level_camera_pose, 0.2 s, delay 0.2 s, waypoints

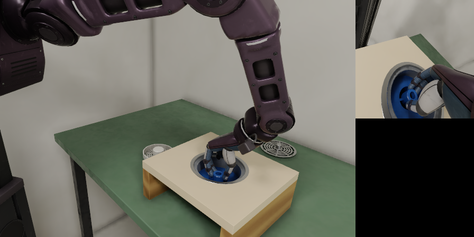R 104 355 511, 0 100 0, -73 0 68, 18, tips 9 23 104, 21 52 105, 4 54 106, -8 36 47, -18 35 43. Base. Camera 437, 1 40 92, 100 -3 0
R526589378500600500427500568018t500500500i500500500m500500500r500500500l500500500 B500500500

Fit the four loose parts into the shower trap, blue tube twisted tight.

R526584378500600500427500568044t503483500i500519500m499516500l501499500 B500500501
